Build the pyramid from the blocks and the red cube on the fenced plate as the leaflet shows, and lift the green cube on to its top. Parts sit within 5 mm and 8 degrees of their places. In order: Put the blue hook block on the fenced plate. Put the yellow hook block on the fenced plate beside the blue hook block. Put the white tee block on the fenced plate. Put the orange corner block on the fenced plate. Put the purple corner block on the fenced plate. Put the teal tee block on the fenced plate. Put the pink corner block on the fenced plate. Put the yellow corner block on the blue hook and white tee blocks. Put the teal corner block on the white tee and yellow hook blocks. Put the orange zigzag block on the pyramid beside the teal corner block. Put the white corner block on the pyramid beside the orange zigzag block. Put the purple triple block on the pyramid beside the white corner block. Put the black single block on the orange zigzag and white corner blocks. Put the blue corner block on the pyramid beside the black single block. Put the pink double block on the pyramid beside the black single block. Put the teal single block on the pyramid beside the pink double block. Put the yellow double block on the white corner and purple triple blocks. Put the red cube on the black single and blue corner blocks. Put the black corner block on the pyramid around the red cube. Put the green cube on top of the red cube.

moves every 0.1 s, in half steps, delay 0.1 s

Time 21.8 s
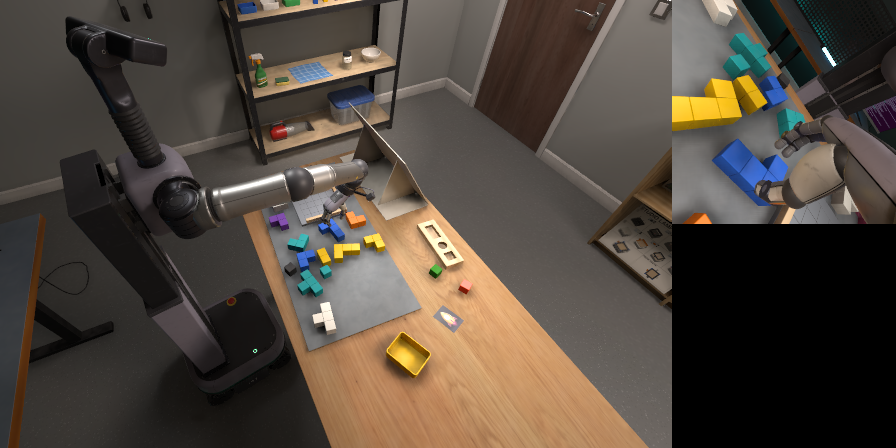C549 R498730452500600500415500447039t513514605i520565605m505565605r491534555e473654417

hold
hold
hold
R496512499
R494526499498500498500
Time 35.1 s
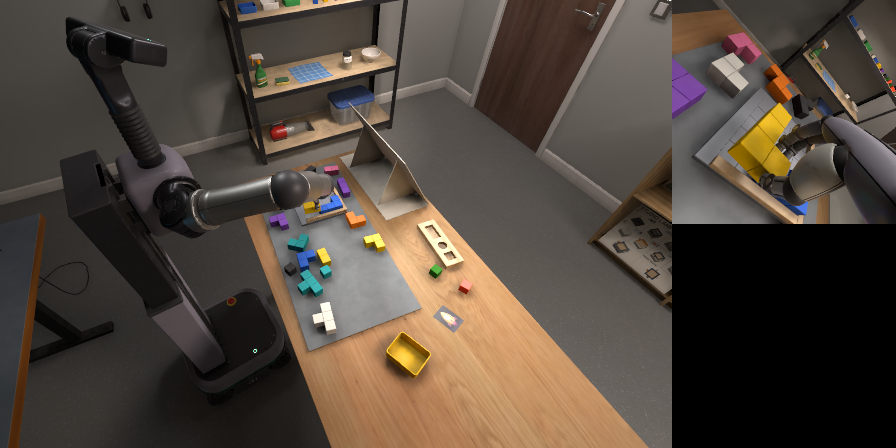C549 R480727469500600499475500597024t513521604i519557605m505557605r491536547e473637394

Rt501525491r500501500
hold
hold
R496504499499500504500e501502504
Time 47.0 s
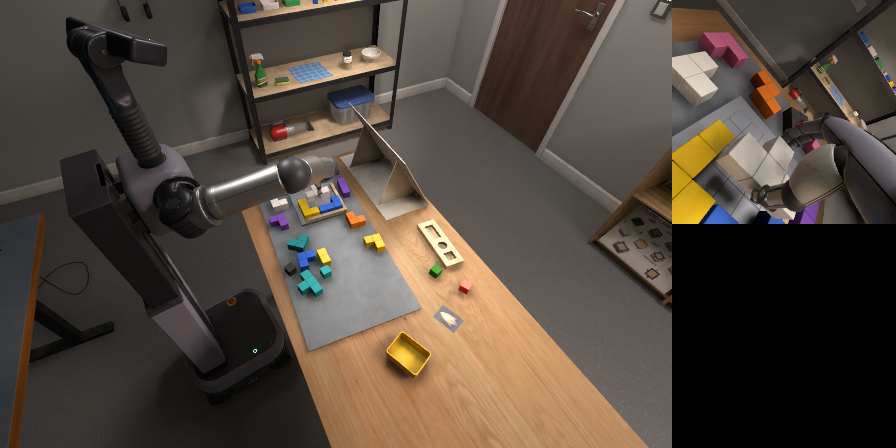C549 R480728490500600499464500593054t513507605i520574605m506574605r491536547e472642411

hold
hold
hold
R500504502
R500510500
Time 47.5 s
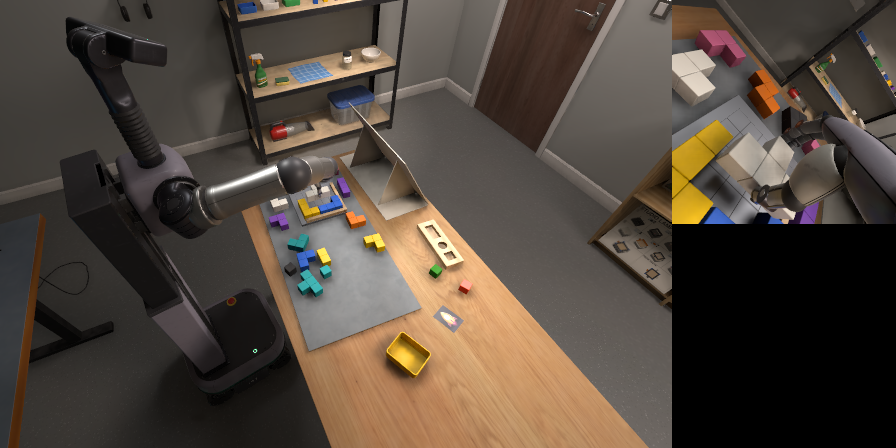C549 R481728490500600500464500593054t513507605i520574605m506574605r491536547e473642412

R500522500
R498532500
R498538500
R498538502
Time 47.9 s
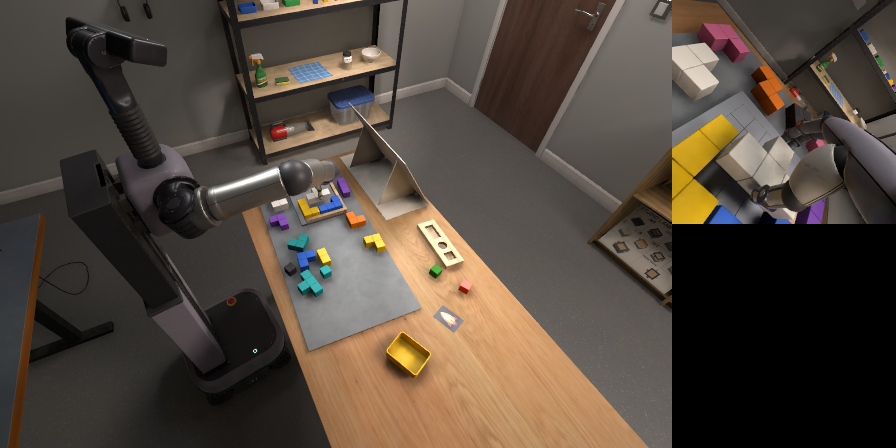C549 R481732490500600500464500593054t513507605i520574605m506574605r491536547e473644412

R498528502
R498520502
R498510500
R500506500
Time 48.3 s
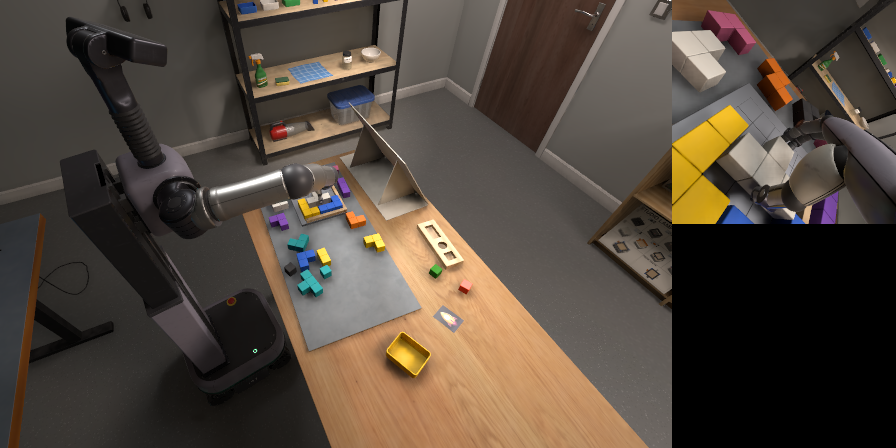C549 R481737490500600500464500593054t513507605i520574605m506574605r491536547e474648413

hold
R500502500
hold
hold
Rt501521497i500490500m499489499
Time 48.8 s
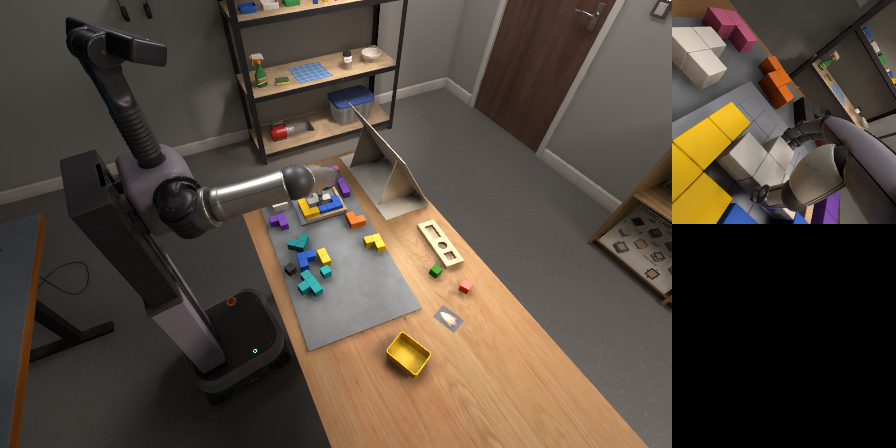C549 R481738490500600500464500593054t513507605i520574605m506574605r491536547e474649413

Rt500507500i500497500m500496500
Rt500499500i500501500m500501500
Rt500498500i500502500m500502500
R498500502t500497500i500503500m500503500
Rt500496500i500504500m500504500
R498500502t500494500i500504500m500505500r500499504
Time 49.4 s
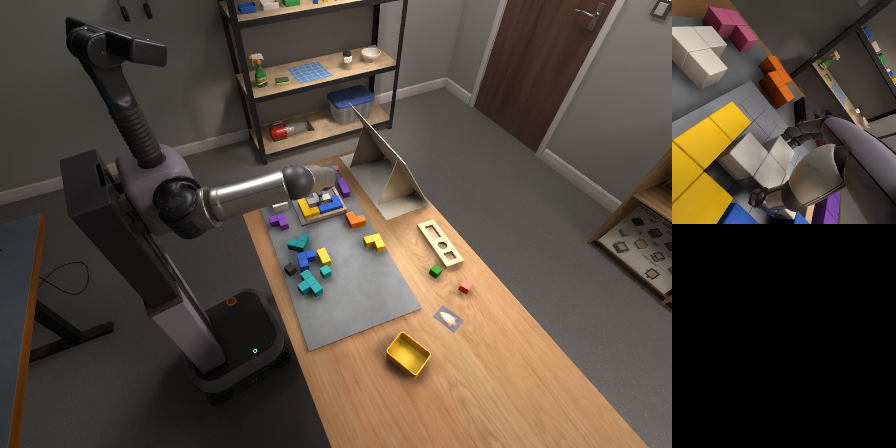C549 R481738490500600500464500593060t513504605i520577605m505577605r491536547e474649413

Rt500496500i500501500m500501500r500498505
R498498500498500500500r500498506
R498496502490500497500r500499504
R498492504483500494500r500500503
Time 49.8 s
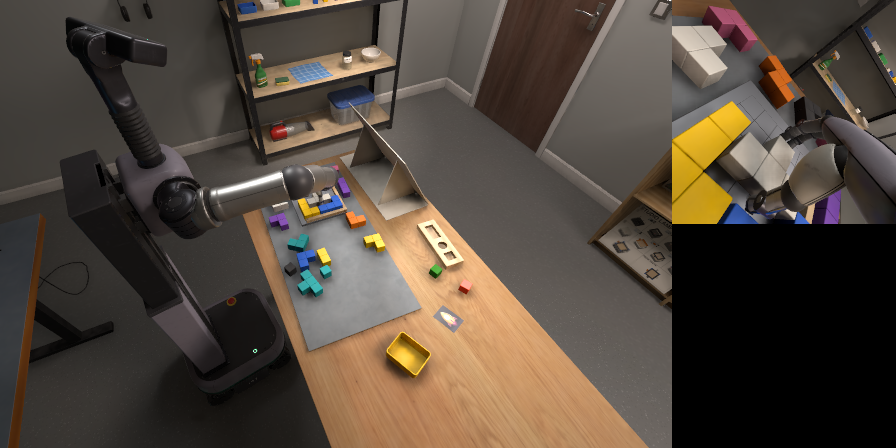C549 R481738490500600499464501593067t513499605i520579605m505579605r492534553e474649414

R495490505475500491500r500500502
R495488507471500488500
R495488507471500488500
R497488506475500489500
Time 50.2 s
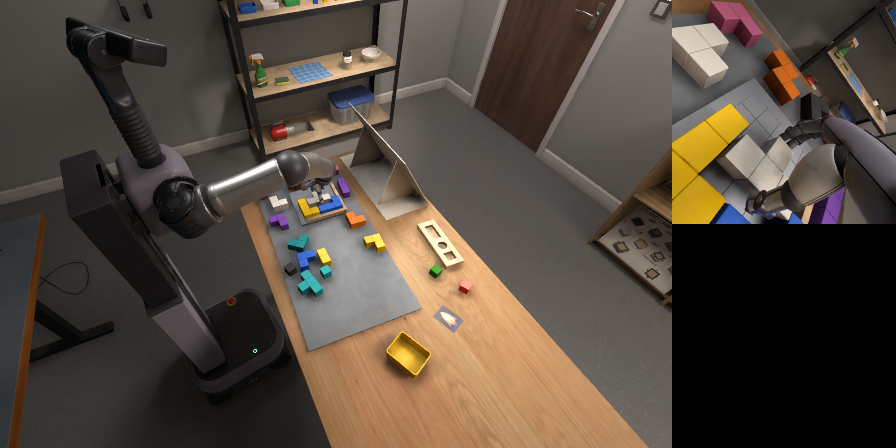C549 R481737490505599485464515592067t513499605i520579605m505579605r492534555e470644421

R501492496483500492500
R504494486
R505498478
R507498477
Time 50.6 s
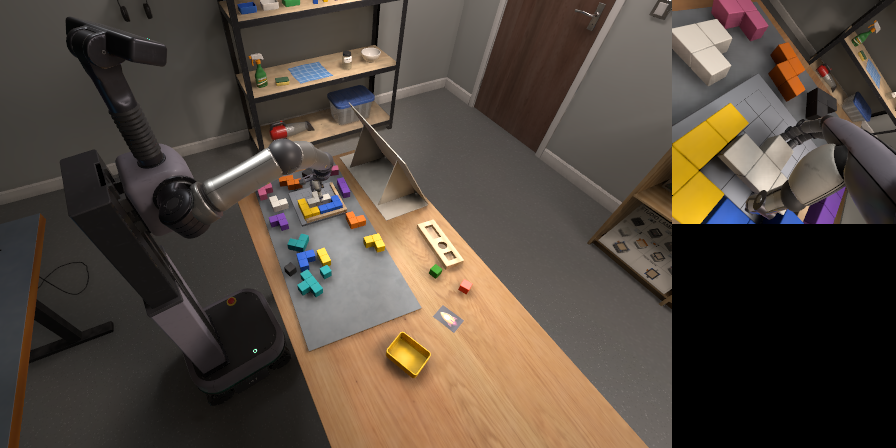C549 R481736489509597476465526590067t513499605i520579605m505579605r492534555e466640427

R507498479
R504498484
R501498490
R501498494
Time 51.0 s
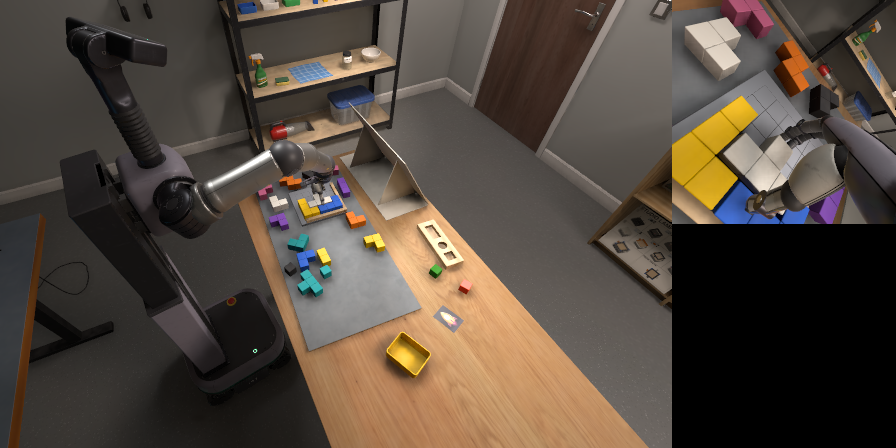C549 R483736486509597476465526590067t513499605i520579605m505579605r492534555e467639425

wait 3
R498500500
hold
hold
R498498500
hold
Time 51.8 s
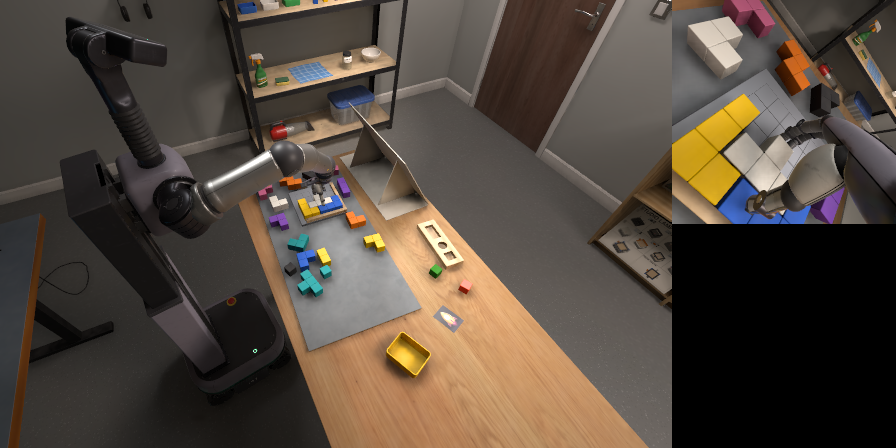C549 R483736485509597476465526590067t513499605i520579605m505579605r492534555e468639424

hold
R496498498
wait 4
R498498502
Re510512487
Re517522474
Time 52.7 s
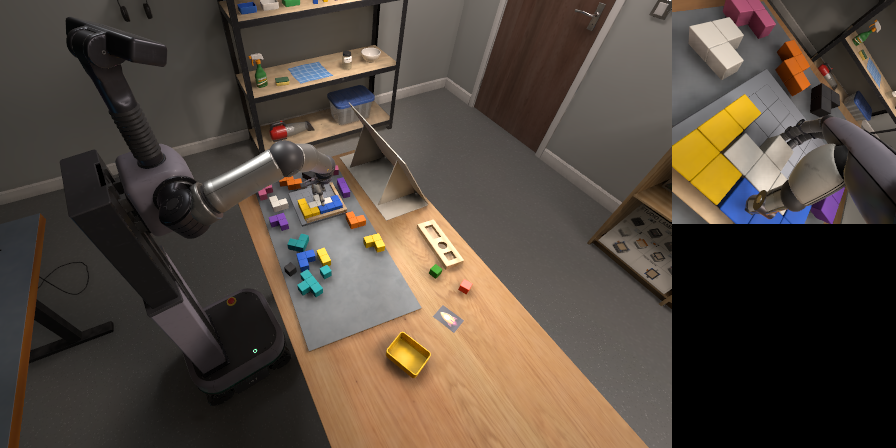C549 R483736485509597476465526590067t513499605i520579605m505579605r492534555e468639424

Re525534463
Re525540463
Re524544459
Re521550460
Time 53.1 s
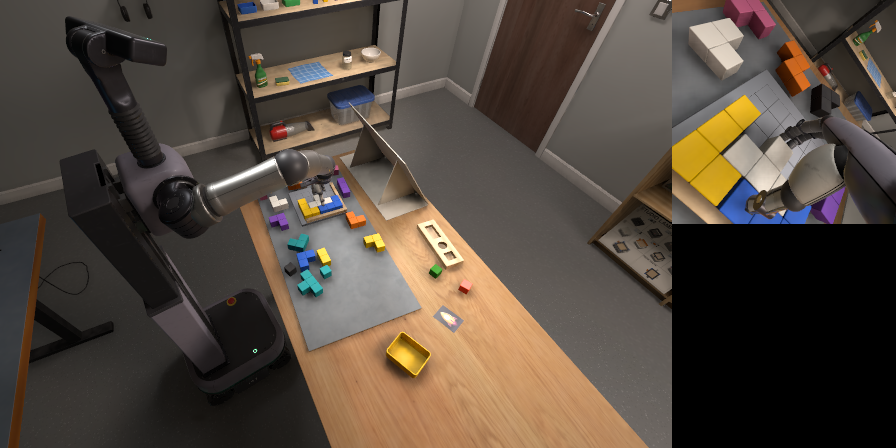C549 R483736485509597476465526590067t513499605i520579605m505579605r492534555e471643419

R498498500500500500500e519554462
Re515552464
R498494502
R497488506
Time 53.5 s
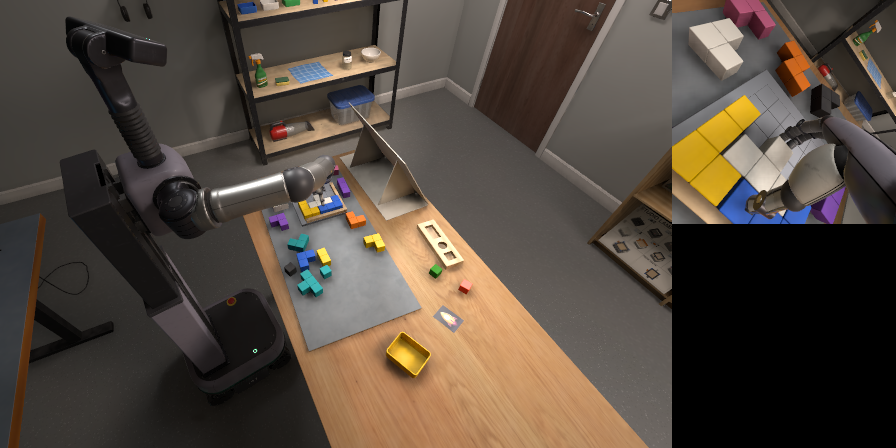C549 R483736485509597476465526590067t513499605i520579605m505579605r492534555e474652412

R499472506500504500500
R503458506500510500500e499480492
R517458506502528500500e500478488
R529468508504548501500
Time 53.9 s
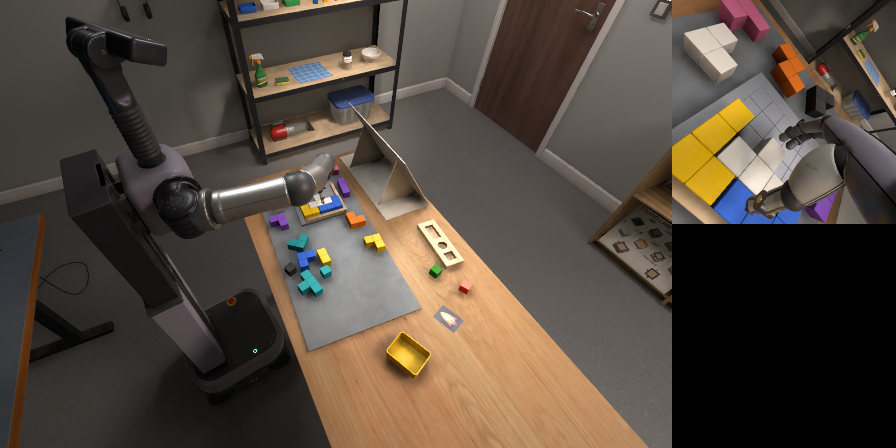C549 R483732486509597476467525591067t513499605i520579605m505579605r492534555e475652411

R543480510506566501500
R549488510506576501500
R551490509506580499500
R550490504506582499500
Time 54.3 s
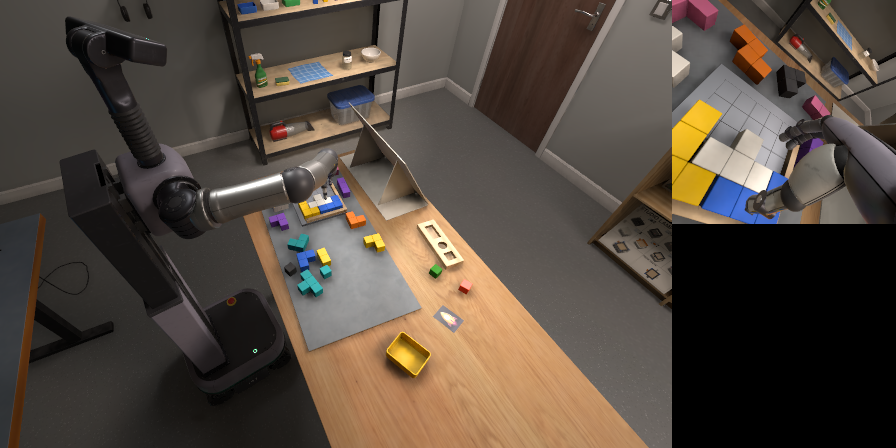C549 R489728487500597477498523597067t513499605i520579605m505579605r492534555e474648410

R548490500506582497500e485458522
R545492498508582497500
R543494495507582495500
R541494493507582495500
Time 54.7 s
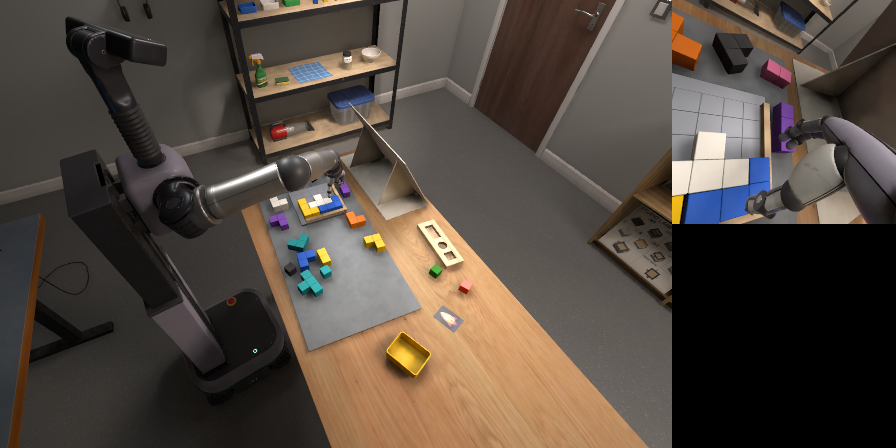C549 R498727488491598483543520588067t513499605i520579605m505579605r492534555e472641414

R539494491505582495500
R538496487505582495500
R534496484503584492500e465476556
R533498480503584492500e467486552
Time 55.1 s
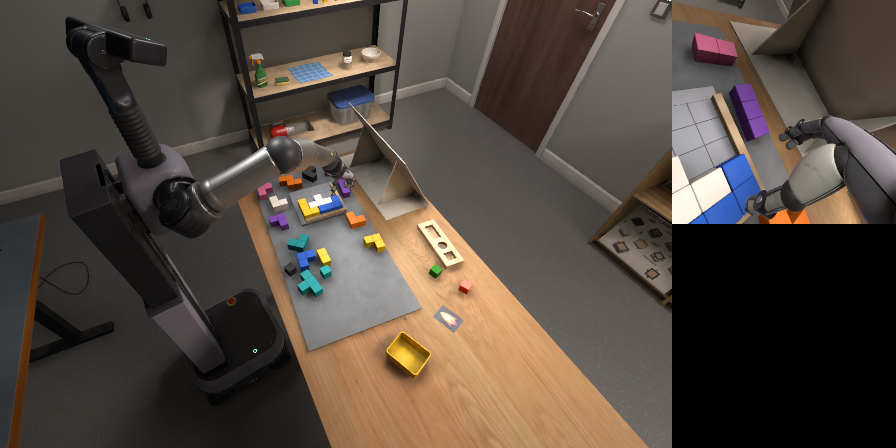C549 R505727487487599491579516559067t513499605i520579605m505579605r492534555e466634423

R531498478503584492500e472496547
R531498476503582492500e476504543
R528500473501582492500e483512536
R524502471499582492500e488520533
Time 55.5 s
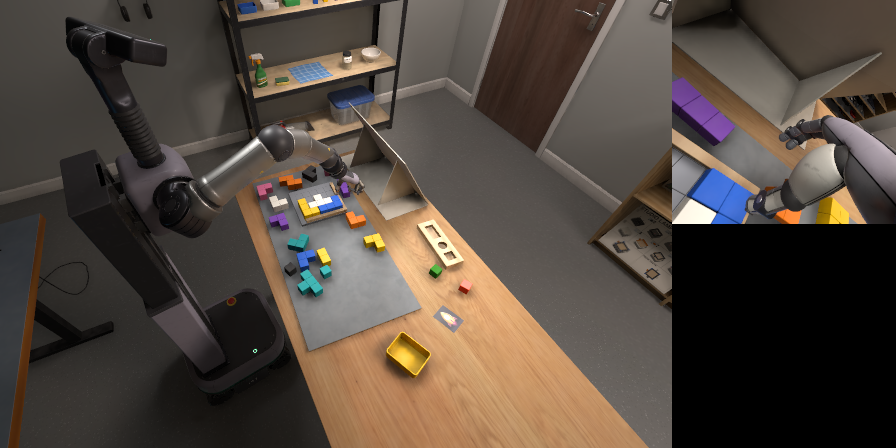C549 R511726483488599499598512515067t513499605i520579605m505579605r492534555e461632431

R522504467499584494500
R521504464497582494500
R519504460497582494500
R517506460497582494500
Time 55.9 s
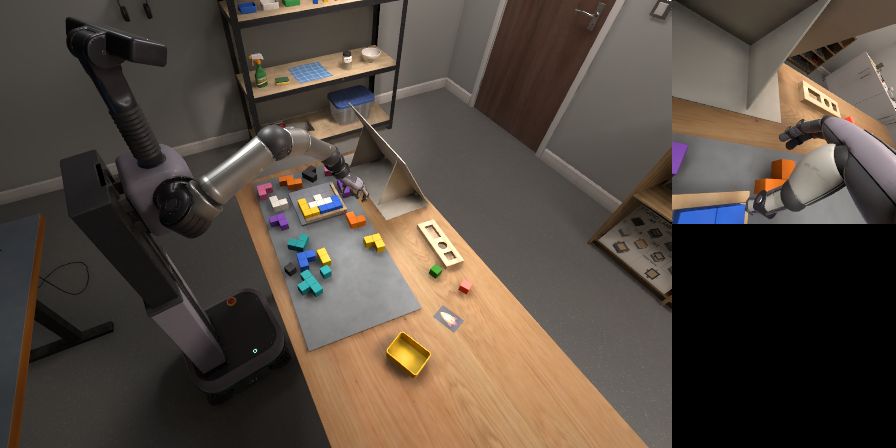C549 R515727479492600503596508473067t513499605i520579605m505579605r492534555e459636436

R516506456495582493500
R514506453495582493500
R512506453495576495500
R510506457494570497500
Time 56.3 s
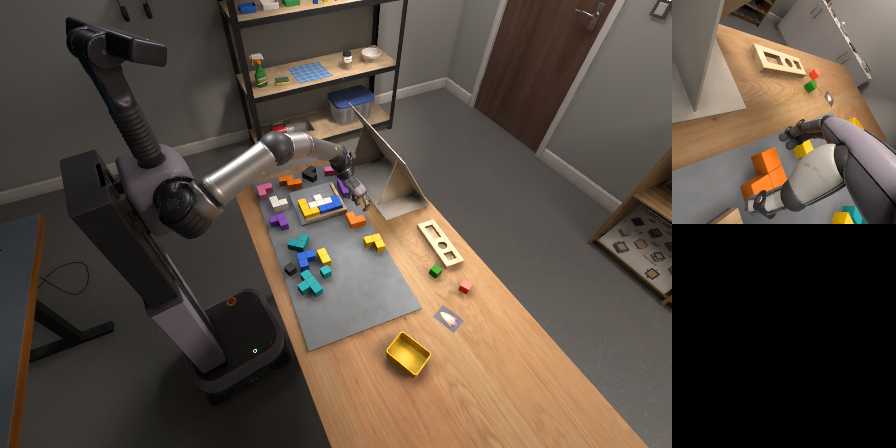C549 R519728471498600503568504427067t513499605i520579605m505579605r492534555e460643439

R507506463496558498500
R504504470496544498500
R500502482498526498500
hold
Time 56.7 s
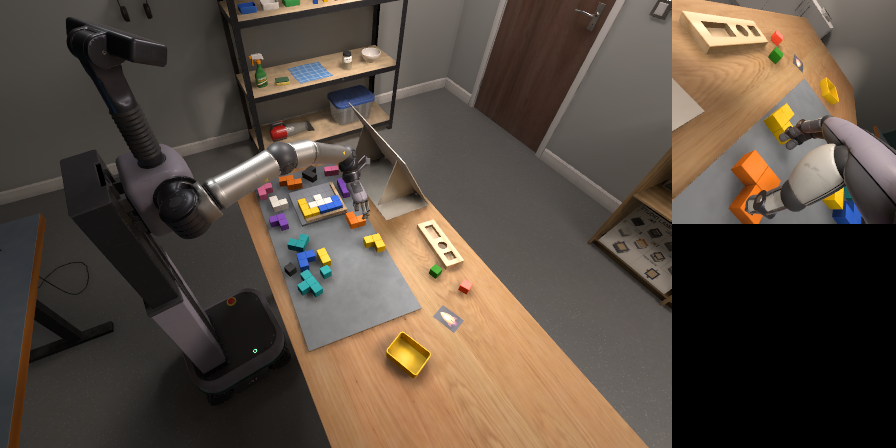C549 R521730464500600501537501407067t513499605i520579605m505579605r492534555e461652440

hold
R498498500
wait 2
R498506498500498502500t500508500i500492500m500492500
R496514498498498502500t500511500i500488500m500488500
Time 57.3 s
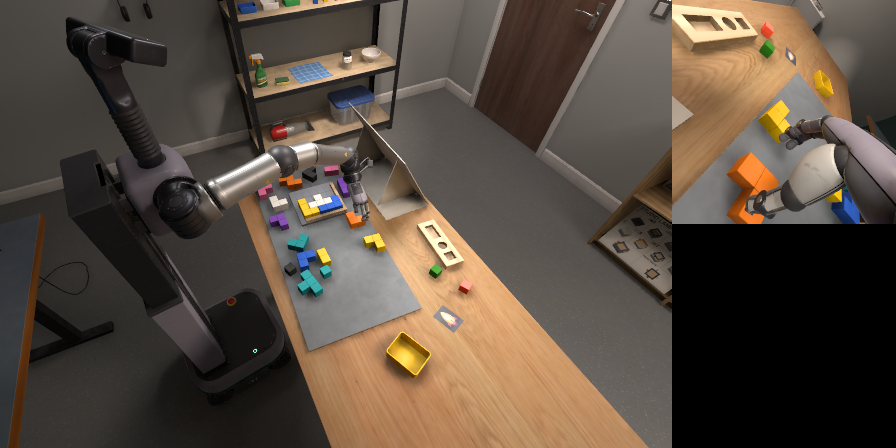C549 R521730463500600500532500405067t513499605i520579605m505579605r492534555e461654439

R496522498t500511500i500488500m500488500
R496526498t500503500i500495500m500495500
R496532499t500503500i500497500m500497500
R498534500t500503500
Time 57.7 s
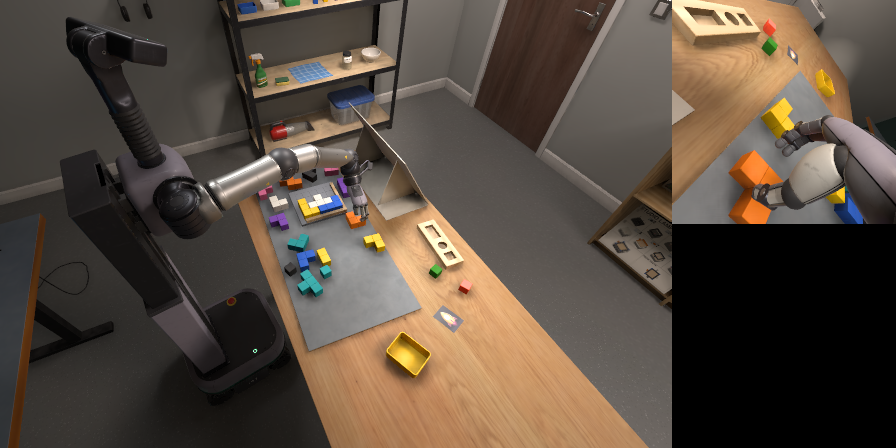C549 R521733463500600499533500406044t513510605i520566605m505566605r492534555e461657440

R498536500
R498530500t500503500i500497500m500498500
R498522502t501510498i500494499m500495498r500500498
R498514502t500501500i500501500m500501500r500500501
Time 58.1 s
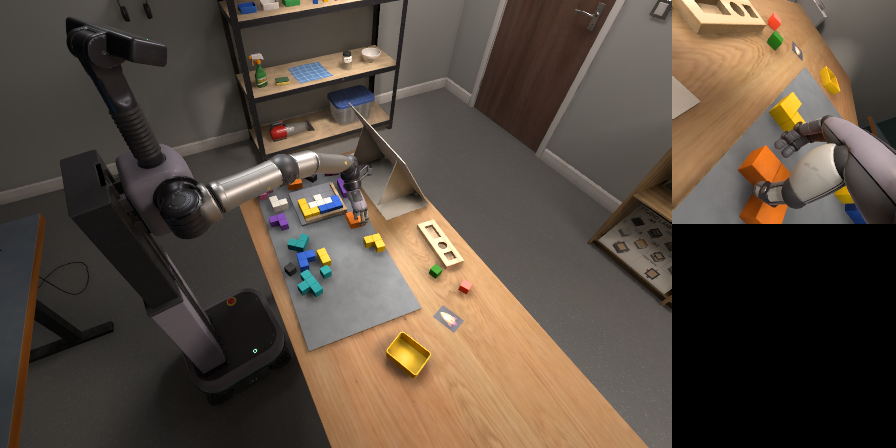C549 R521739463499600499533500406039t513513605i520565605m505565605r492534555e461663440

Rm500502500r500500501
hold
Ri500501500
hold
